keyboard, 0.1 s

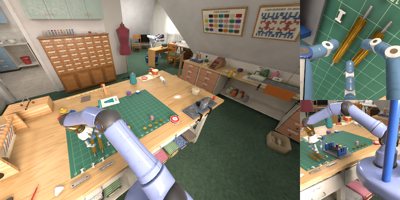R -379 677 450, 23 96 17, -80 29 -52, 45, tips 0 -31 146, 26 15 146, -27 15 146. Camera 750, 0 60 80, 100 0 0

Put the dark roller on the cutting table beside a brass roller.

> d10 r3 w2 i2 l3 x1
